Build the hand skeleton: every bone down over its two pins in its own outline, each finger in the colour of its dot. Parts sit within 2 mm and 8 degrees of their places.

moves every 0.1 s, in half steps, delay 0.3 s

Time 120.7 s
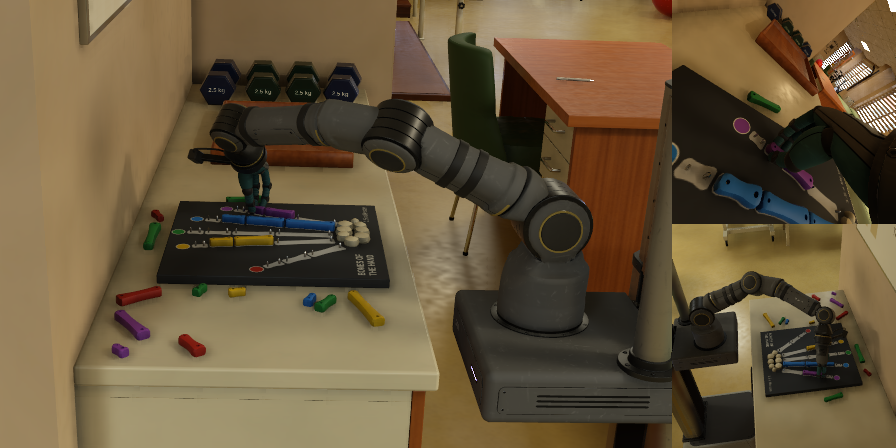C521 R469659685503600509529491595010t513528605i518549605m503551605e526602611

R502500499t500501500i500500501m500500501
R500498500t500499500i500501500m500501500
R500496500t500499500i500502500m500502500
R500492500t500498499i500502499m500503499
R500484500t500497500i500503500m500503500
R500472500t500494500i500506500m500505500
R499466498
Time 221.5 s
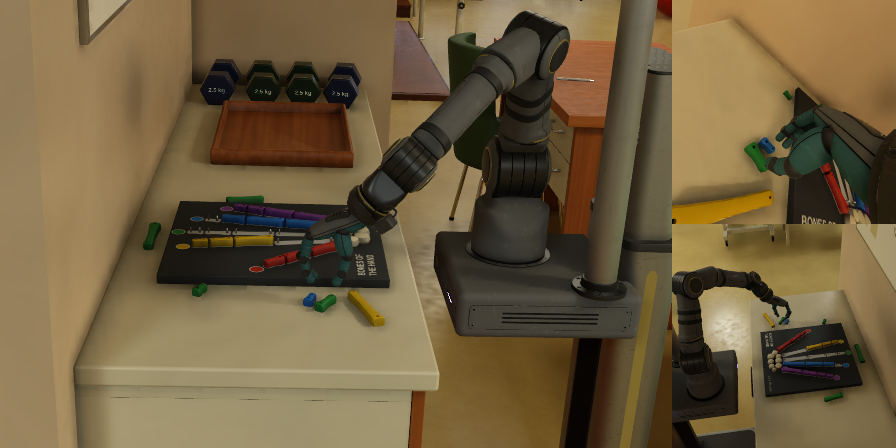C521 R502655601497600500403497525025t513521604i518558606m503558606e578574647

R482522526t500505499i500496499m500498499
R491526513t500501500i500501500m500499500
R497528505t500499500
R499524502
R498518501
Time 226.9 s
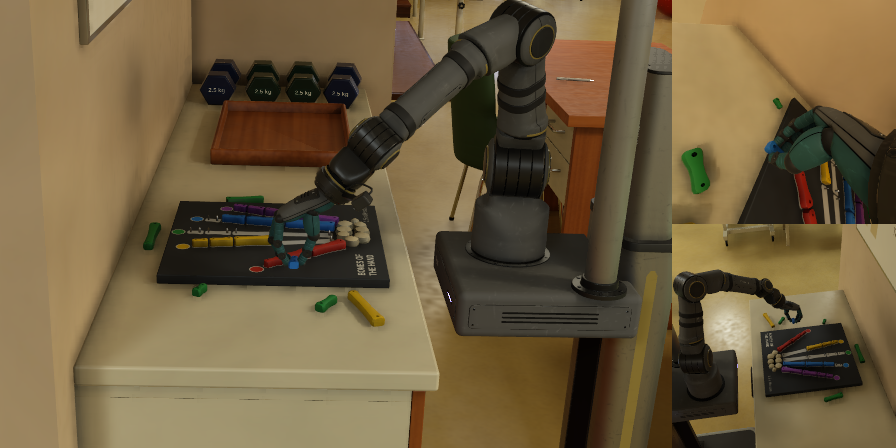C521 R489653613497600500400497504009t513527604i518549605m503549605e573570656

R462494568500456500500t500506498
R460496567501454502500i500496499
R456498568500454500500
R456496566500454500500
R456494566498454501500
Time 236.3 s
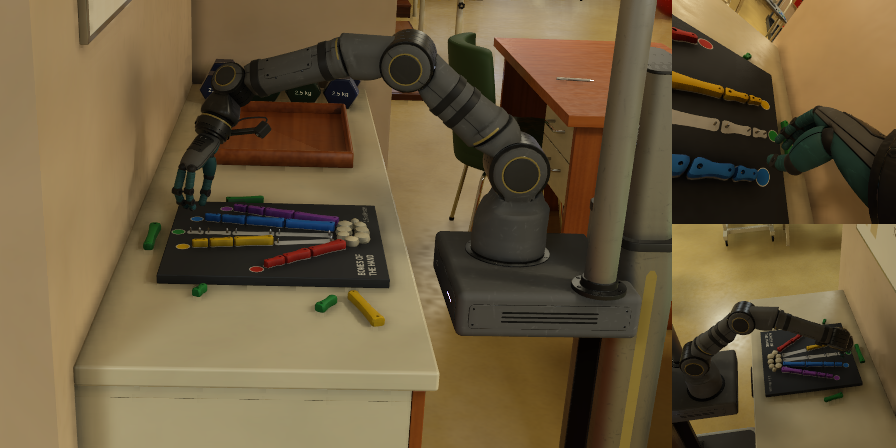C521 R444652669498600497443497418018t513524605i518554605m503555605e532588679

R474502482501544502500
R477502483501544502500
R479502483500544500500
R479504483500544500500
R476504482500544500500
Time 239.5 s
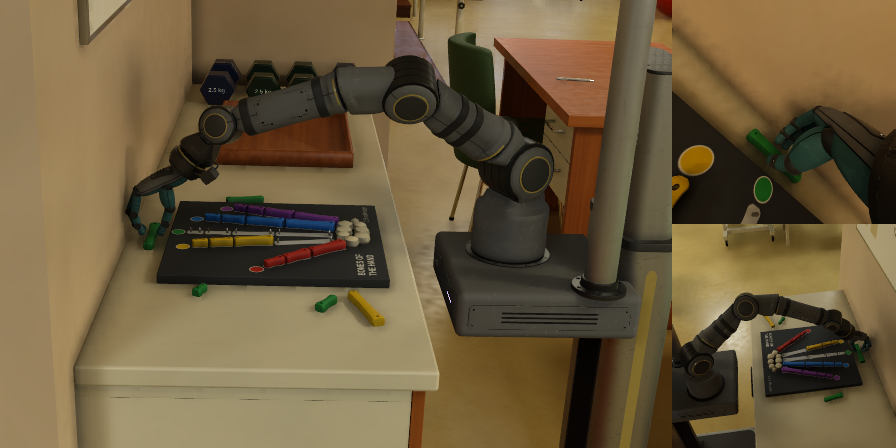C521 R427661658495600499400495495018t513524605i518554605m503555605e532595655

R501510502
R501508502
hold
hold
hold
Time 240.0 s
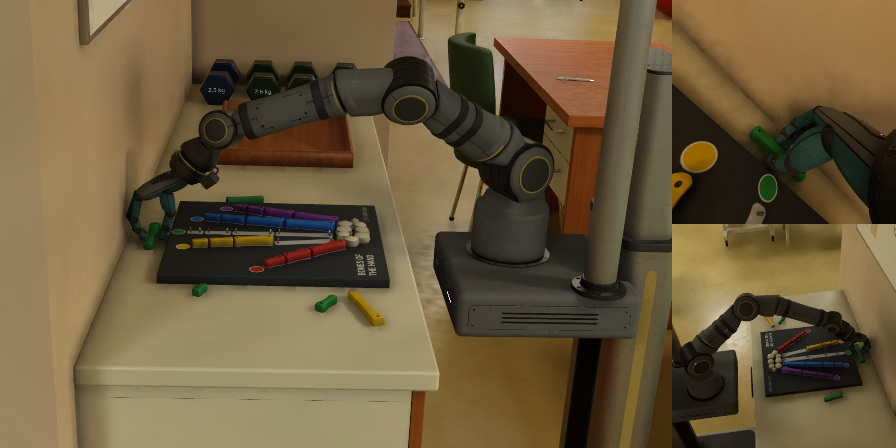C521 R428663658495600499400495495018t513524605i518554605m503555605e531596655

Rt500503500i500498500m500498500
Rt500505500i500495500m500495500
Rt500506500
Rt500506500i500495500m500495500
Rt500504499i500498500m501500500
Rt500508497i500496498m501499499
Rt501512496i500494497m500498498
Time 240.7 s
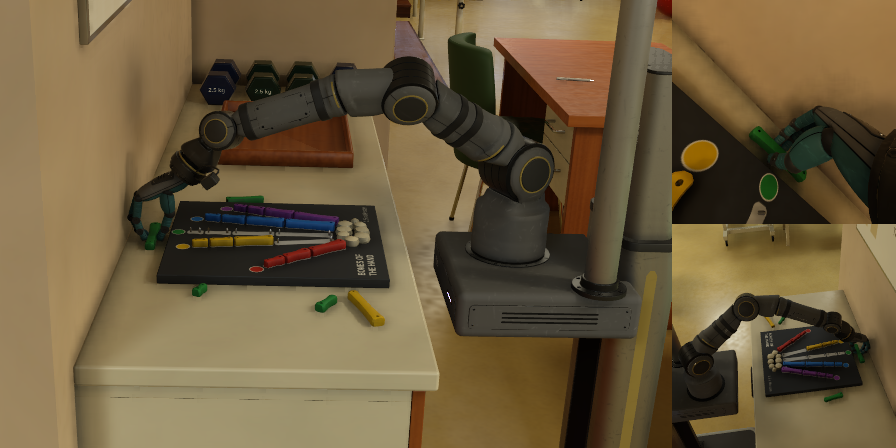C521 R428663658495600499400495495013t513526605i518552606m503552605e531596655

Rt501511496m500497498
Rt501511497i499493498m500496499
hold
hold
hold
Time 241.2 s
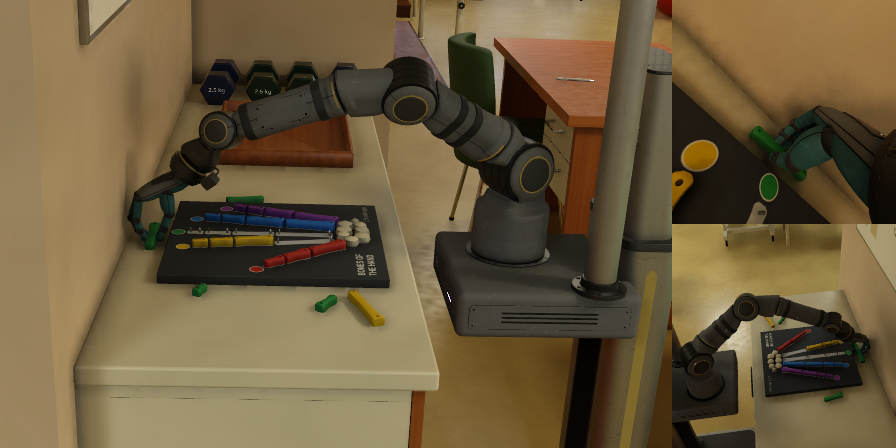C521 R428663658495600499400495495011t513528605i518551605m503552605e531596655

R501494502
R501486502
R505474503
R509464504
R516456504
R519452503
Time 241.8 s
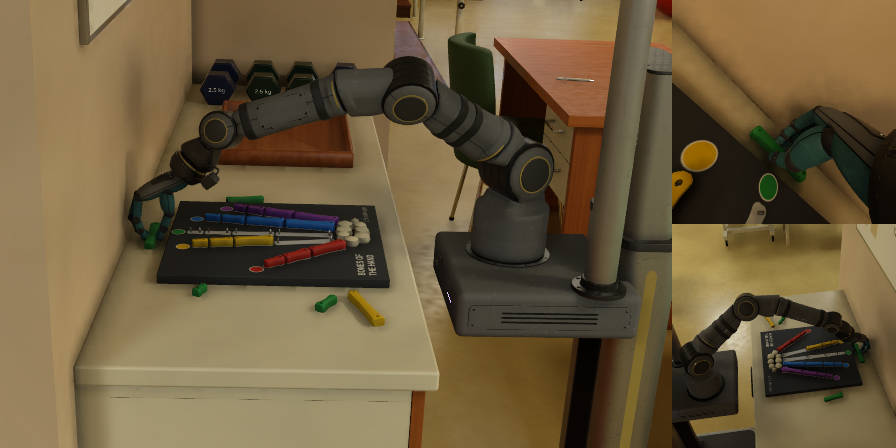C521 R428663658495600499400495495011t513528605i517551605m504551605e532596655

R523460502499506498500
R527474501500514500500
R535488501499526498500
R542492501500534500500
R551492503500540500500
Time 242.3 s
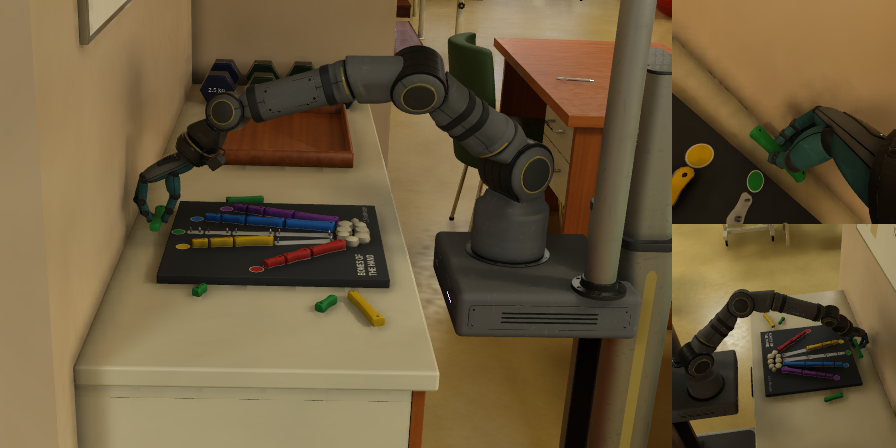C521 R431654658495600499400495496011t513528605i517551605m504551605e535591655

R557492505500544500500
R559492505500546500500
R561494504502548499500e552514430
R559494505502548499500e548522431
R561494504502548499500
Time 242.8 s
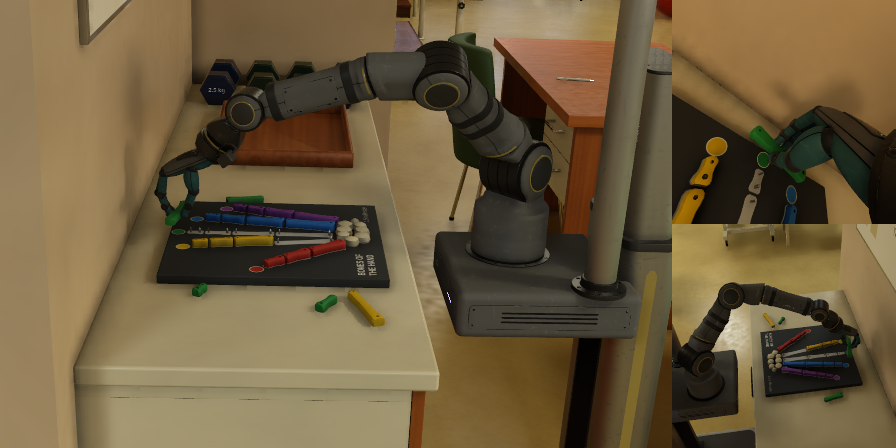C521 R438652658495600500401495516011t513528605i517551605m504551605e544587647

R561494504500548500500
R561496504499548498500
R561498504501548498500
R561500504501548498500
R561500504502548499500
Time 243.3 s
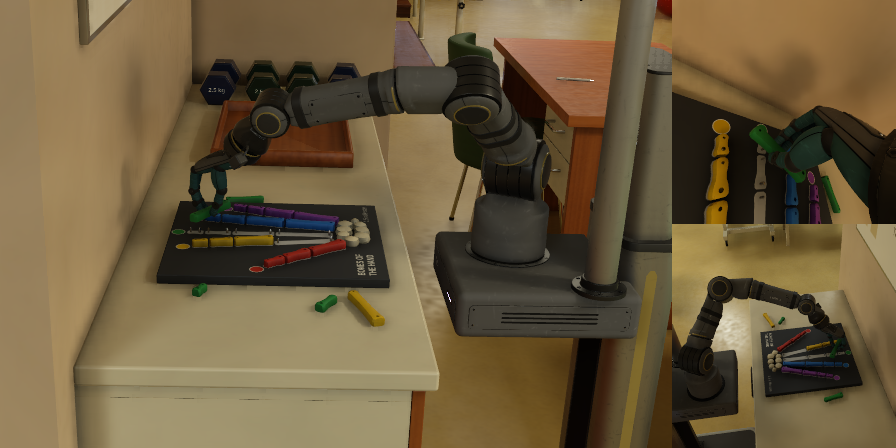C521 R451651659495600502412495548011t513528605i517551605m504551605e555590634

R561498504502548499500
R561500504502548499500
R561502502501548498500
R559504503499548498500
R559502503499548498500
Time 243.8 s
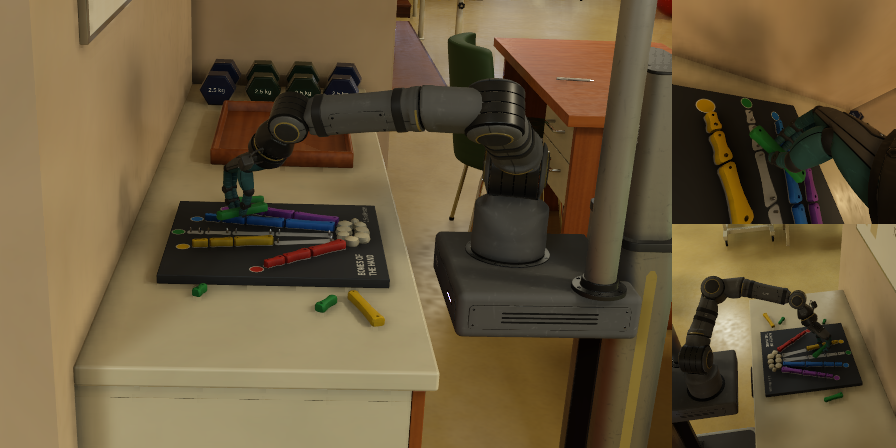C521 R464651659496600503434495575011t513528605i517551605m504551605e563596625

R561502502499548498500
R561504502501548498500
R559506505501546498500e514528482
R553506506501542498500
R543506507500534500500
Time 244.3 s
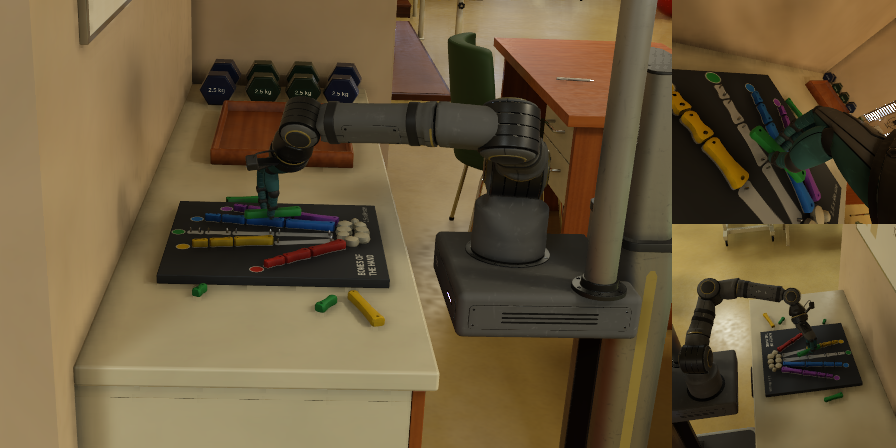C521 R478651659497600504466495594011t513528605i517551605m504551605e568602621

R533506506500528500500
R520510505
R509514504
R503516503499502498500
R499516502
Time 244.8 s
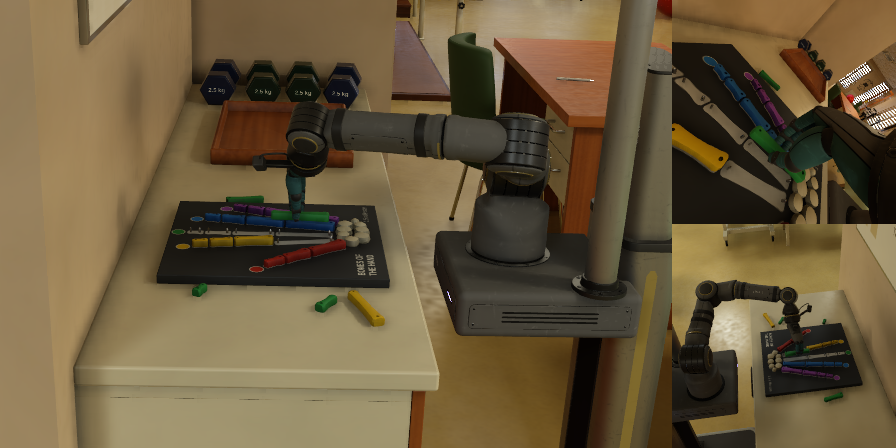C521 R489652660499600506494494600011t513528605i517551605m504551605e570606618

R499514502
R499510502
hold
hold
hold
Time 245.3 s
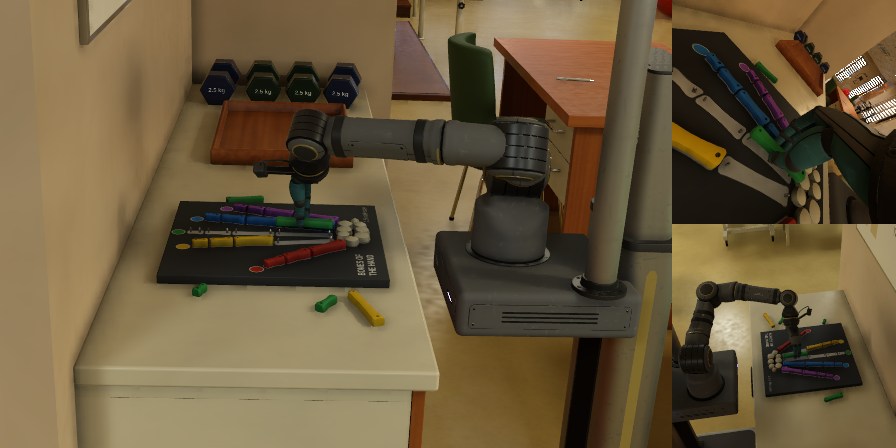C521 R490655660500600505498495600011t513528605i517551605m504551605e570607617

hold
hold
R499500502
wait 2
R499500504495498495500
R498502507492498492500
R498502507491498490500
R499504504
R499502502
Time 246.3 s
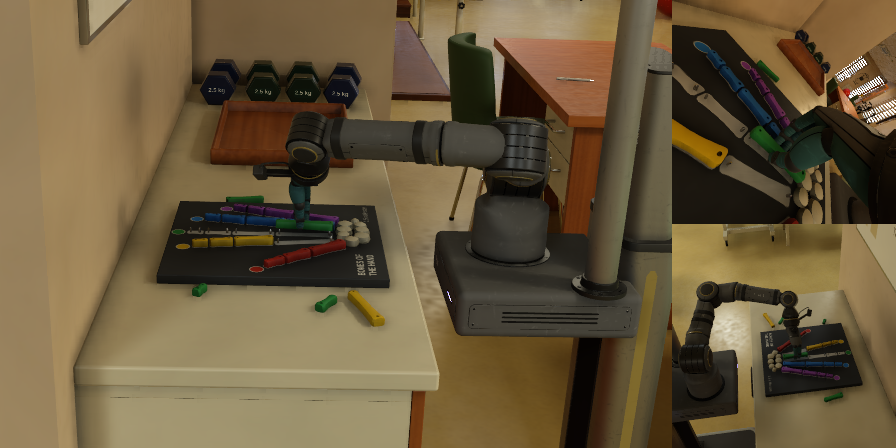C521 R490656660501600504497496600011t513528605i517551605m504551605e570607617

hold
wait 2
R501500502
hold
hold
R500500500
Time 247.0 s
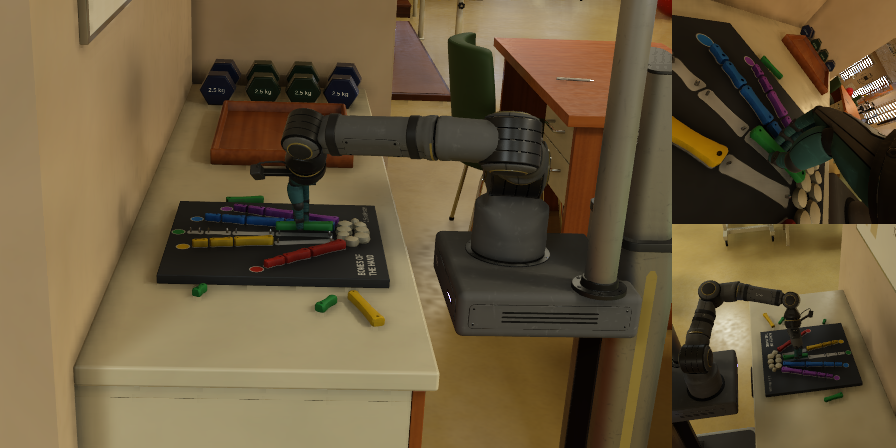C521 R490657661504600501496499600011t513528605i517551605m504551605e568605619

hold
R500502500
hold
R499504502
R499506502
R501506502
R501504502
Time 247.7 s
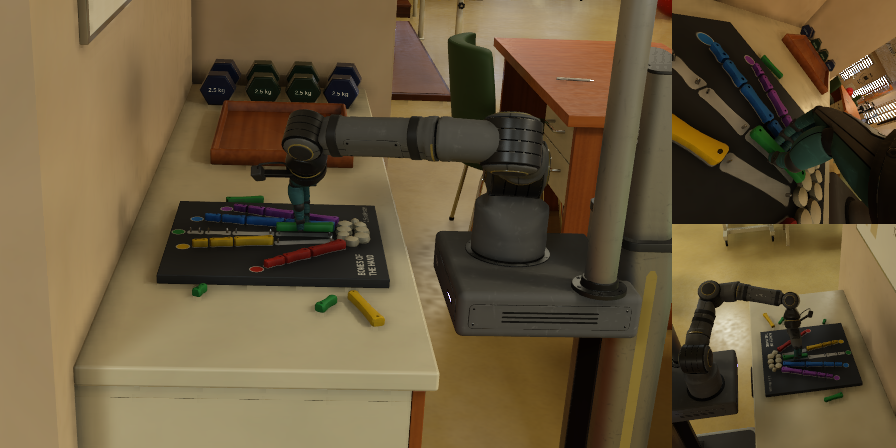C521 R490657660504600501496499600011t513528605i517551605m504551605e568606618

R501502502
hold
hold
Rt501510497i500493498m500496498
hold
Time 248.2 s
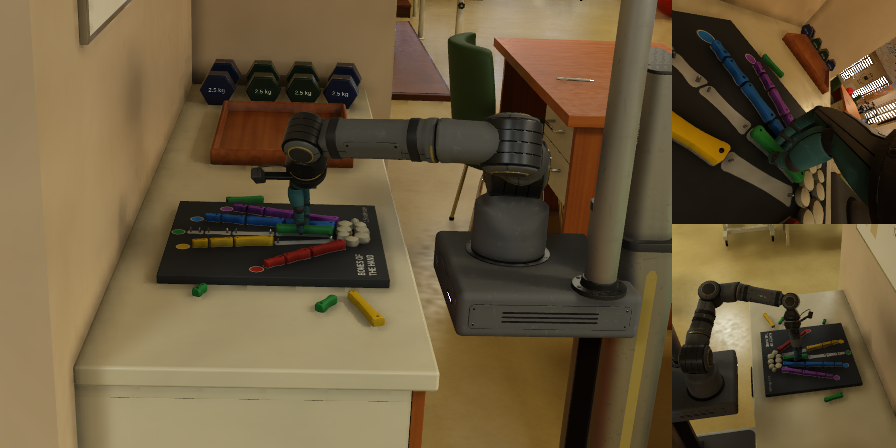C521 R490658661504600501496499600011t513528605i517551605m504551605e568606618

R499502502
R499506502501500498500
R497508503
R497508503
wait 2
Rt501508498i500495499m500498499
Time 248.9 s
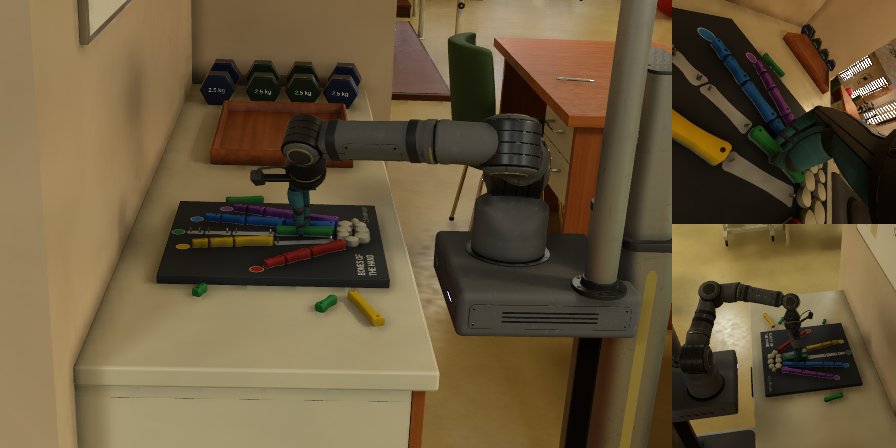C521 R490659661505600502496498600011t513528605i518551605m503551605e567606618

R499500502t500503500i500499500m500499500
Rt500499500i500501500m500501500
R499498502t500499500i500502500m500502500
R499492502t500498500i500502500m500502500
R499484502t500498500i500503500m500503500
R501474502t500498500m500503500
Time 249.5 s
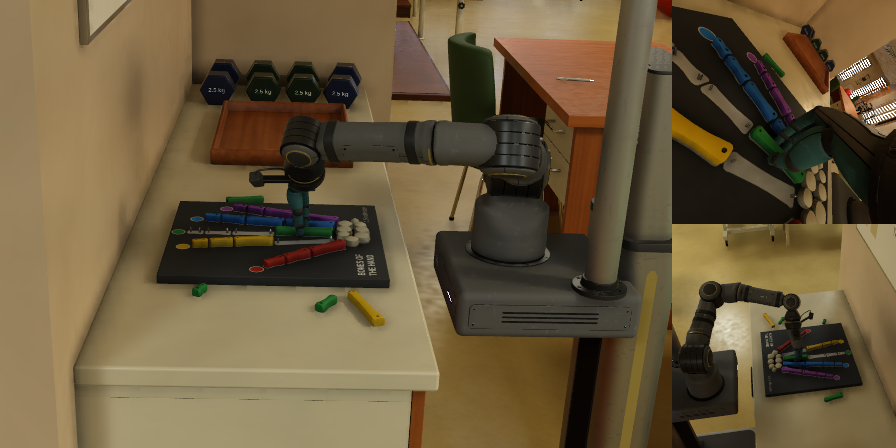C521 R490659661505600502496498600012t513526605i518551606m503551605e567607618

R501468502m500501500
R501472502t500499499
hold
Rm500501500
Rm500501500
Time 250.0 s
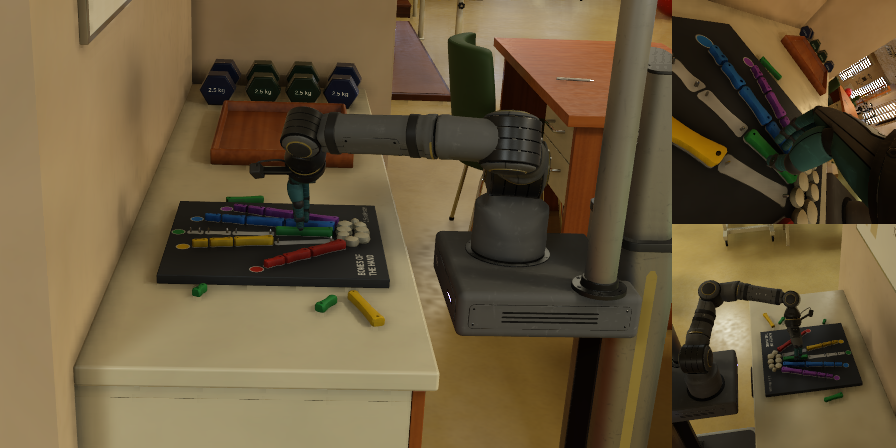C521 R490655661505600502496498600019t512524605i518555606m503555605e567605619

hold
R497500505t500498500i500503499m500503500
R490496517500498500500t500497500m500503500
R479494537500496500500i500503500
R462492566501492502500
R450494590501488504500
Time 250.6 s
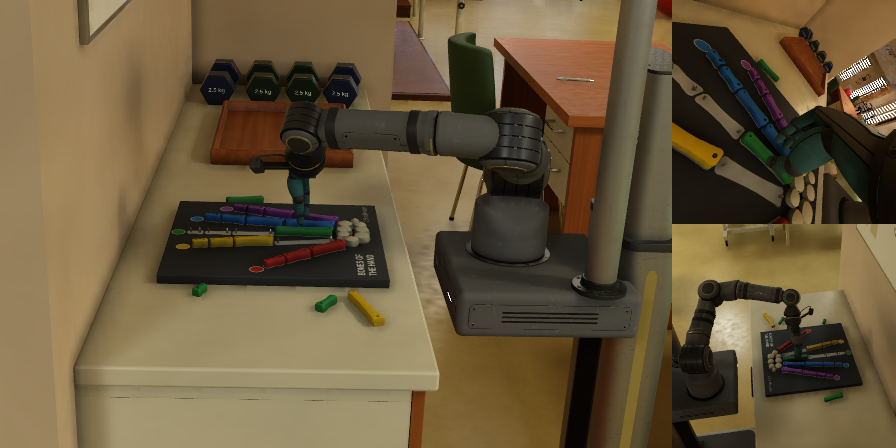C521 R490653661505600502496498600020t512523604i518555605m503556605e567604619

R439494605502486506500e439490529
R437496612502484506500e435492534
R437498612502484506500
R439504612502484506500
R438508610502484506500
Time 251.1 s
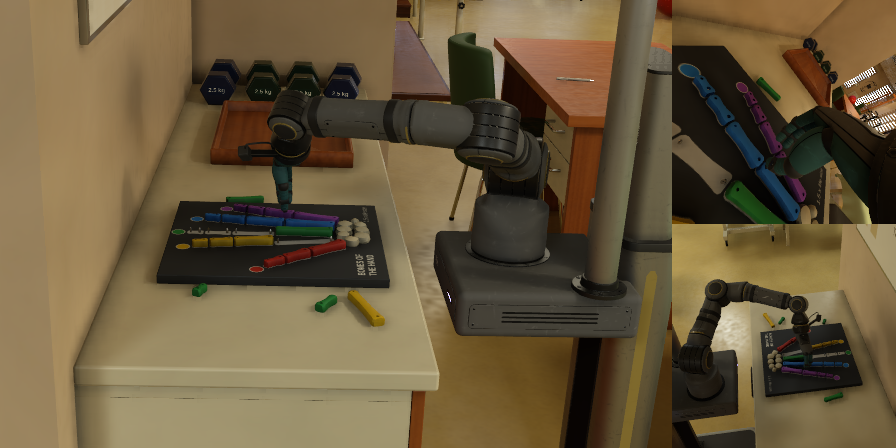C521 R481652676504600503489498599025t512520604i518558605m503558605e560602623

R440512607502484506500
R448514591502486506500
R461514569
R477510539501494504500
hold
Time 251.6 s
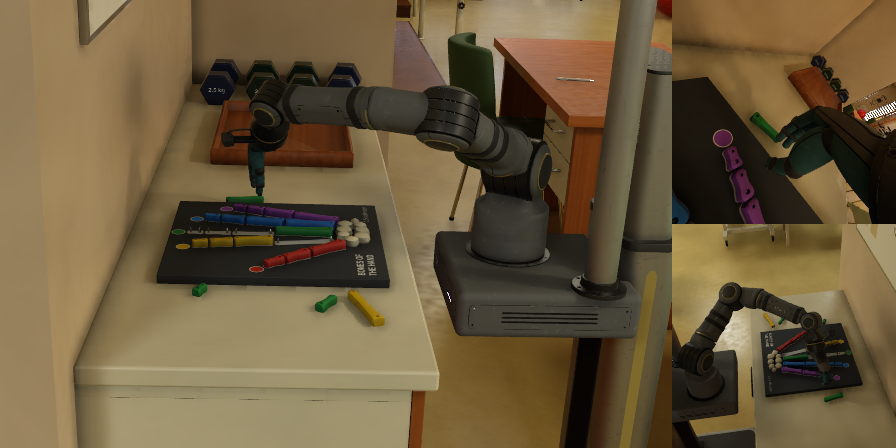C521 R469653696501600504479497598025t512520604i518558605m503558605e545601632

R498502507
hold
hold
R498504509
R496508518500498500500
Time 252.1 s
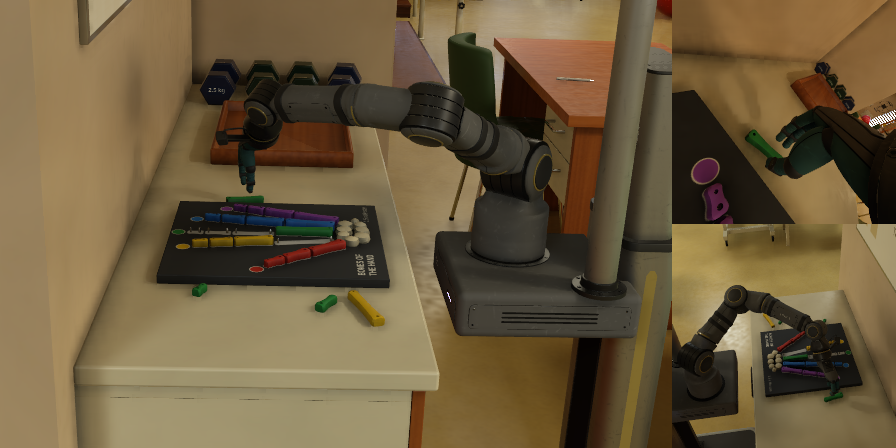C521 R464655705498600504475495597025t512520604i518558605m503558605e540600638

R494514524
R494520522
R496524516
R498528507
R499526502
R500524500
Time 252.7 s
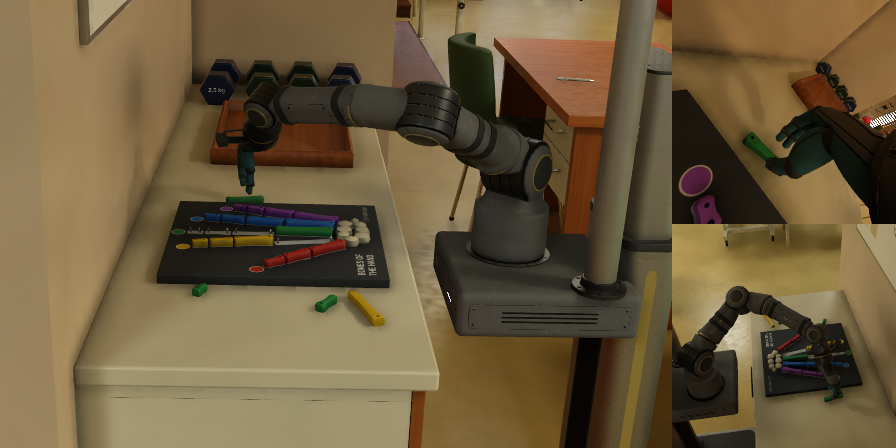C521 R463657708498600504474495597025t512520604i518558605m503558605e538601639

R500516500
R501510502
hold
hold
hold
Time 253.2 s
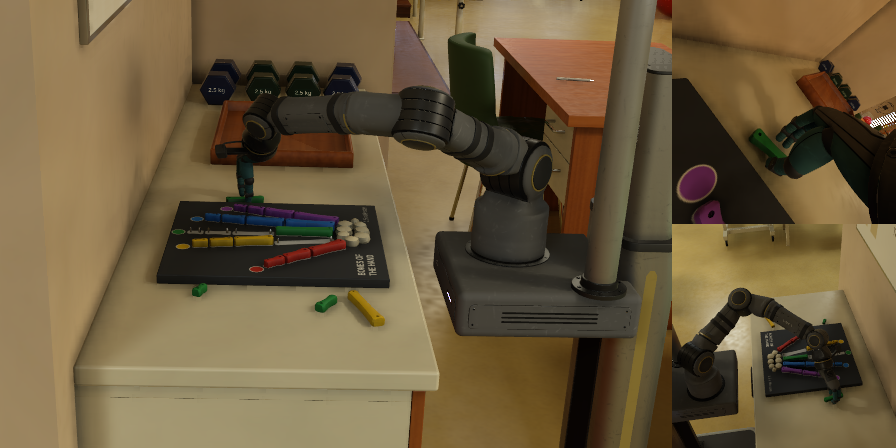C521 R463662709498600504474495596025t512520604i518558605m503558605e537603639

R500500500t500503500i500497500m500498500
Rt500505500i500494500m500495500
R498502501
Rt500504500i500494500m500495500
Rt500503500i500494500m500495500
Rt500504500i500494500m500495500
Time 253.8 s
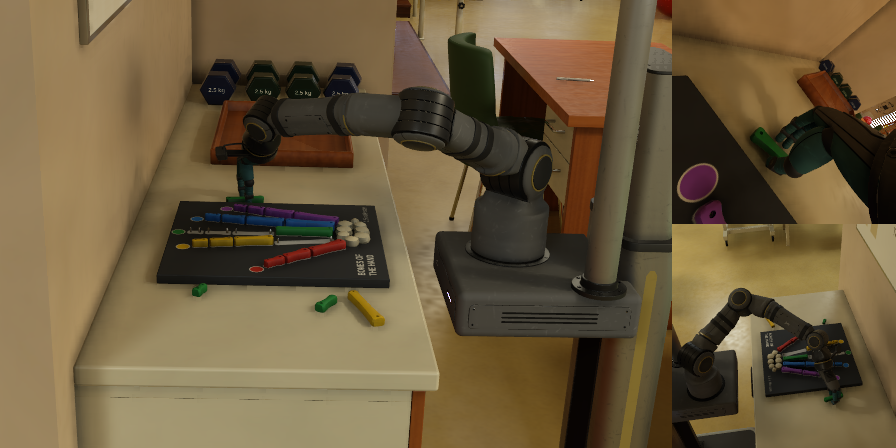C521 R463663709498600504474495596021t512522604i518556606m503556605e537603639

Rt500504500i500494500m500495500
Rt501501500i500497499m500499500
R501502502t501506498i500496498m500499499
Rt501510497i499493497m500498498
Rt501511497
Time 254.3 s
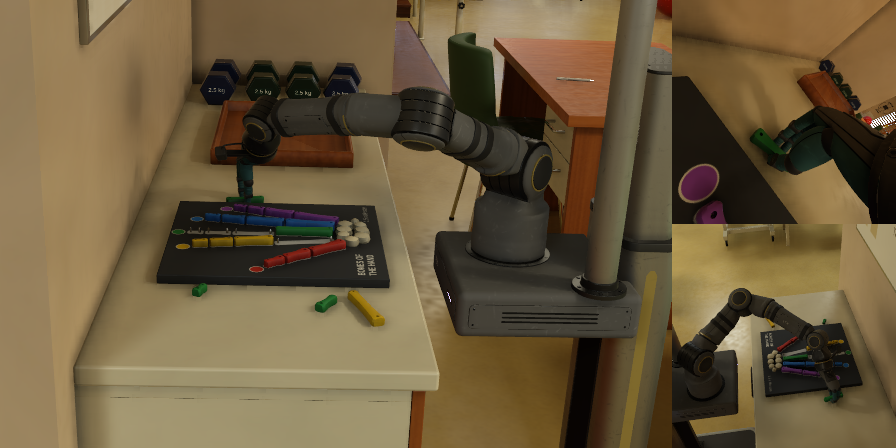C521 R463663709498600504474495596012t512525605i518549606m503550606e536603639

Rt501511497m500497499
hold
hold
hold
hold
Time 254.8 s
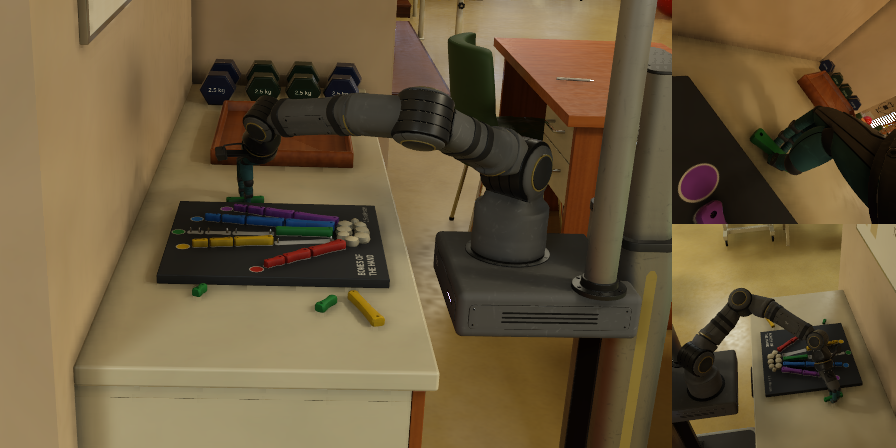C521 R463663709498600504474495596011t512526604i517548606m503550605e536603639

R500496500
R500490500
R500478500
R501468502
R499458502
R501456502
R501466498499494498500
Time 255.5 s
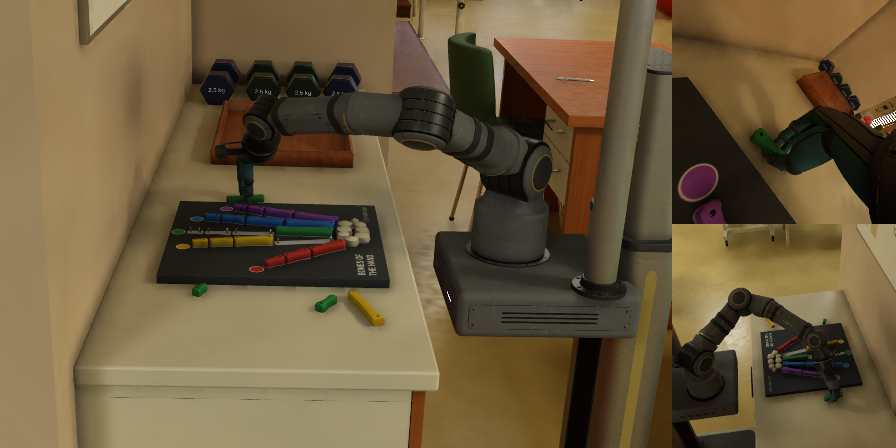C521 R463662709498600504474495596010t512526604i517548606m503549605e537602639

R500480494499486498500e514486496
R501490487500476500500
R502494483500468500500
R503494479500460500500
R503494474500456500500
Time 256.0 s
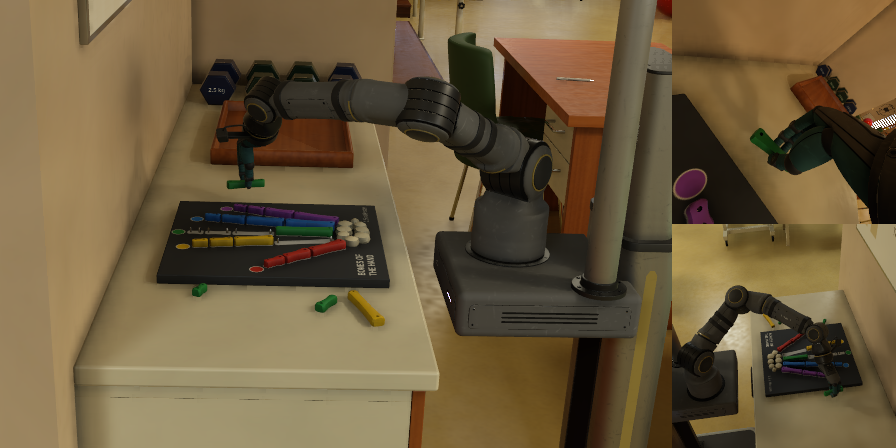C521 R463655709498600504471496596010t512526604i517548606m503549605e539599640

R503494474500454500500
R505494474500454500500
R505494474500454500500
R505494474500454500500
R503494472498454501500
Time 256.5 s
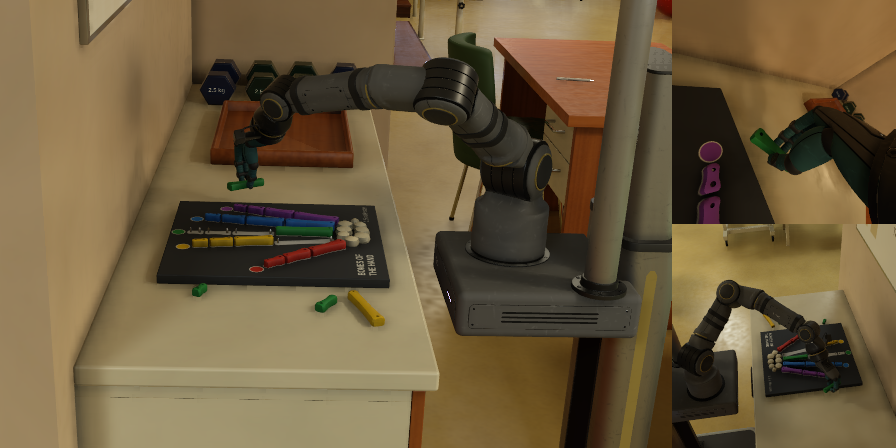C521 R464653704497600504446495584010t512526604i517548606m503549605e546591640

R503496474498454501500t500510497
R503496474498454501500
R504496476500454500500
R503496474500454500500
R503496474500454500500
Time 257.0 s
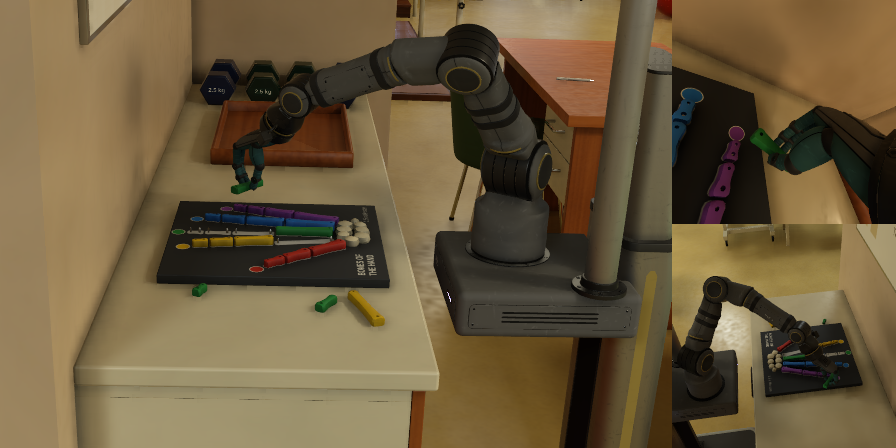C521 R465652698496600502422495562010t512526604i517548606m503549605e554580649

R501496475498454501500
R503496474498454501500
R503496474498454501500
R503494474500454500500
R503494474500454500500
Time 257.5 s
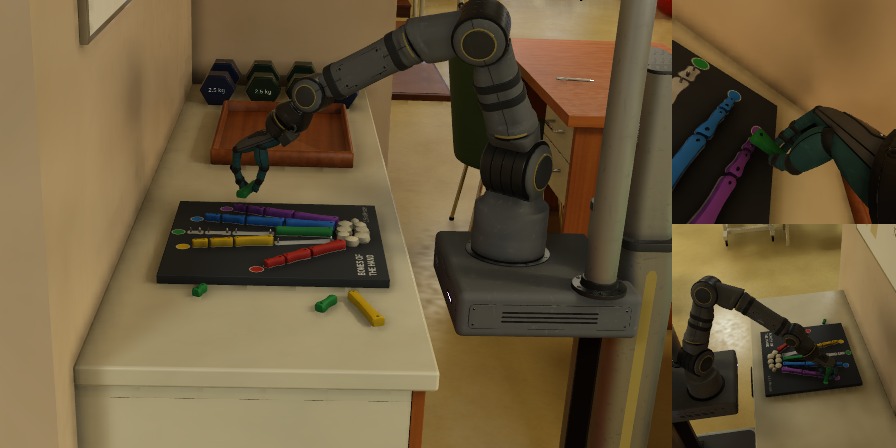C521 R465652694495600502407495536010t512526604i517548606m503550605e560572663

R503496474500452500500
R505496472500452500500
R503496472498452501500
R503496472498454501500
R503498474498454501500
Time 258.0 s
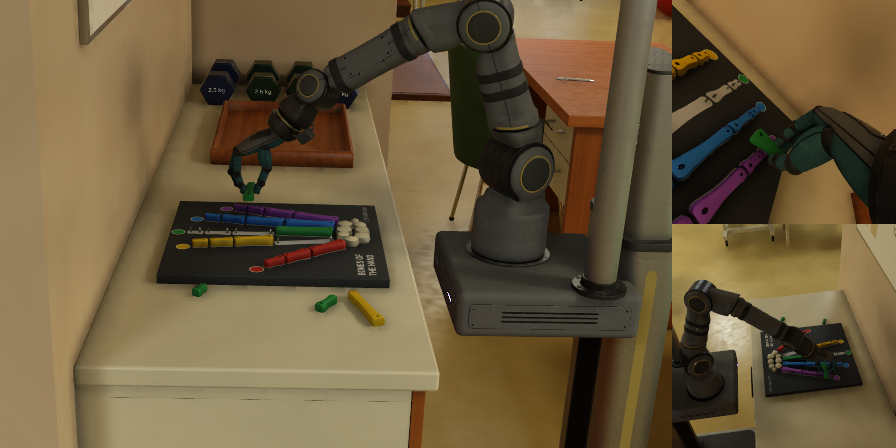C521 R466651688495600500400495503010t512526604i517548606m503550605e562569673

R503500474500454500500
R505500474500454500500
R503500474500454500500
R505500474499454498500
R503500474499454498500
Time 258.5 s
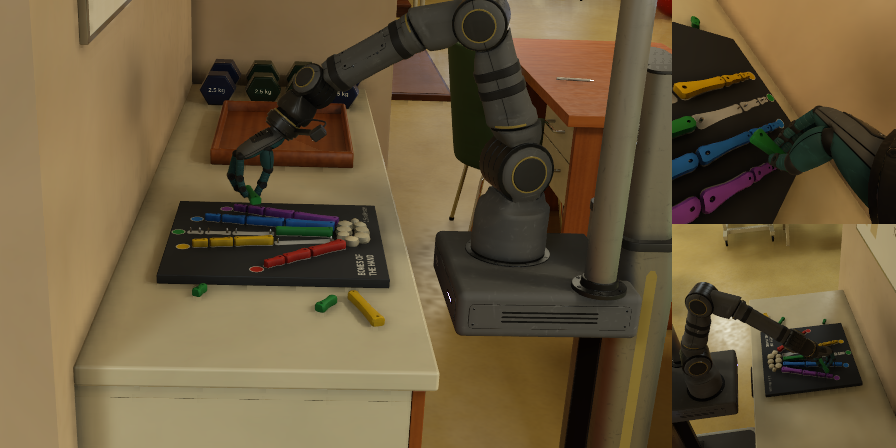C521 R467651682495600498406495467010t512526604i517548606m503550605e561570675

R503502472499454498500
R501502473498454501500
R503502472498454501500e469516494
R503502474500452500500
R503502474500454500500
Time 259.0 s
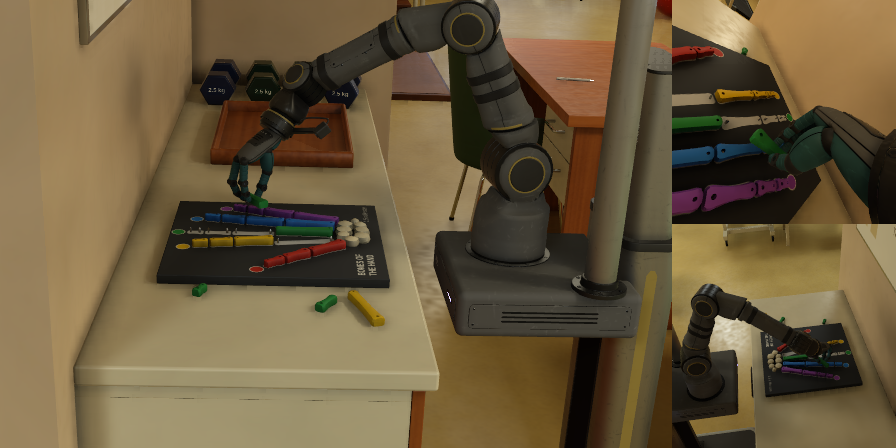C521 R468651676497600497422496437010t512526604i517548606m503550605e556571676

R501502475500454500500
R501502475498454501500
R501502475500454500500
R501502475500454500500
R503502474499454498500
